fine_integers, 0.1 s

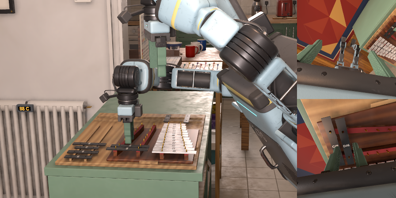R 515 -176 73, 0 -1 -100, -30 -95 1, 30. L 471 146 365, 0 0 -100, 0 -100 0, 110. Base. Camera 679 1368 600, -14 -96 -25, -99 16 -3
51550,-17559,7303,30969,-4825,-54,3010,47068,14580,36549,31398,-27,-22,11000,0,0,0

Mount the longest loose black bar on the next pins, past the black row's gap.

52730,-18609,8770,30954,-4830,-76,3010,47063,14586,36552,31397,-26,-20,11000,-13,-19,-1
